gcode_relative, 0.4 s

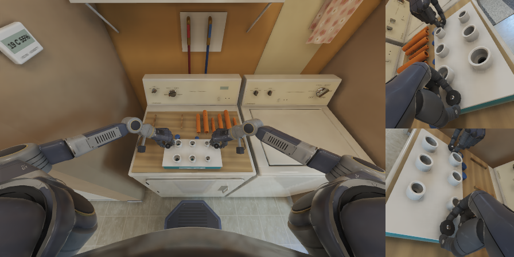R 433 -134 989, 0 0 -100, 31 95 0, 13, tips 15 27 124, 16 68 125, 6 44 67, -10 41 60, -21 40 54. L 436 140 990, 1 0 -100, -22 98 0, 12, tips 15 -29 124, 15 -68 125, 6 -44 67, -9 -40 59, -21 -40 54. Base. Head 0 55. Camera 106 0 1626, 57 0 -82, 0 -100 0

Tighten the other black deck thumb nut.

T1 G91 G1 X-0.1 Y0.3 Z-0.2 A-0.1 B0.0 C-34.8 S0.0
T1 M100 (index) -0.2 -1.0 -0.1
T2 G91 G1 X-0.3 Y-0.5 Z-0.3 A-0.3 B0.0 C-32.9 S0.0
T2 M100 (middle) 0.1 -1.0 -2.1
T2 M100 (ring) -0.4 -0.8 -1.0
T2 M100 (little) -0.5 -1.3 -2.4
